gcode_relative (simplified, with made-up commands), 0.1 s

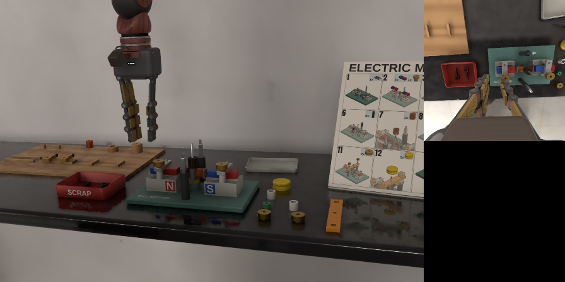R 456 -377 147, 0 1 -100, -28 -96 -1, 28. Camera -516 -565 376, 97 4 -26, 3 -100 -5

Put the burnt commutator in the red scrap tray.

G91 G1 X-3.1 Y-20.4 Z3.9
